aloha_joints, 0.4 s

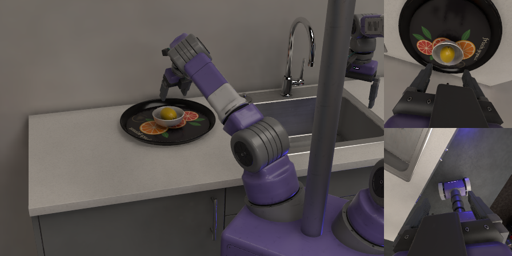R joints -41 35 -8 85 -13 72 39, 426 51 285, 0 0 -100, 0 -100 0, 94. L joints 66 40 35 68 -60 46 -137, 433 684 150, 23 39 -89, -87 50 0, 75. Torso joints 324. Camera -1085 -285 984, 76 45 -48, 51 -86 0
[1.157, 0.697, 0.606, 1.195, -1.040, 0.798, -2.390, 0.80, -0.713, 0.610, -0.135, 1.491, -0.222, 1.253, 0.687, 1.00, 0.324]

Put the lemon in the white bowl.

[1.214, 0.488, 0.637, 1.416, -0.976, 0.789, -2.343, 0.97, -0.713, 0.610, -0.135, 1.491, -0.222, 1.252, 0.686, 1.00, 0.324]
